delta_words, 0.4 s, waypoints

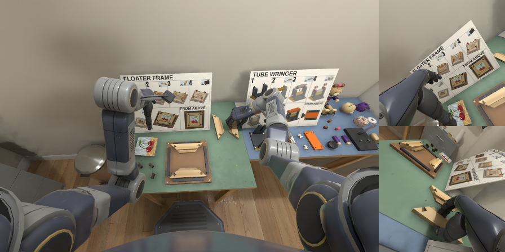R 247 689 449, -5 100 0, -100 -5 -1, 25, tips 15 27 124, 24 68 125, 7 67 125, -10 40 63, -21 39 57. L -140 435 338, 0 100 0, 5 0 -100, 96, tips 15 12 123, 21 -106 124, 4 -106 125, -13 -107 122, -28 -104 102. Base. Camera 710, 0 84 54, 100 0 0

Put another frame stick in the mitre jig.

R up 2 near 1 tipaway 0 close 15t502515496i499493498m500492497r500500495l501501497 L right 0 tipaway 0 B500500500
